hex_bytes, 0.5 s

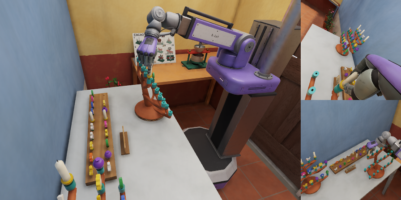R 8 316 652, -2 100 -8, -27 -9 -96, 0, tips 16 38 121, 17 62 122, 7 32 70, -8 29 64, -17 31 56. Base. Camera 1468, 2 60 80, 100 -4 0

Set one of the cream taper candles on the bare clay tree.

7FF7FF850800800800FFF7E77818437EA84E81C800800800800800800800800800800800800
